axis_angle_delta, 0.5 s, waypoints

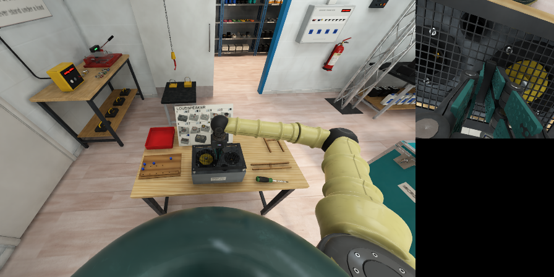R 593 -106 181, 0 -1 -100, 3 100 -1, 14. Base. Head -5 48. Camera 129 -7 841, 67 -6 -74, -9 -100 0

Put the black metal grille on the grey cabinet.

position: 0.0 0.0 -0.6; rotation: 0.48 0.88 0.04 0.2; gripper: 0.0
base: 0.0 0.0 0.0
head: 0.1 0.0
